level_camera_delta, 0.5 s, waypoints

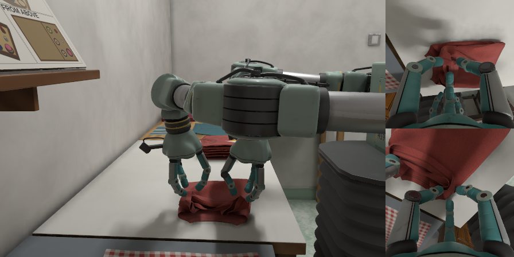R 119 307 751, -11 98 15, 99 12 -6, 30, tips 0 -23 147, 20 11 147, -20 11 147. L -15 299 772, 14 98 12, -43 -5 90, 30, tips 0 23 146, 20 -11 146, -20 -12 146. Base. Camera 368, 0 20 98, 100 2 0

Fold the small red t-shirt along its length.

R498518503500500500501t500500500i500500500m500500500 L500513503i500500500m500500500
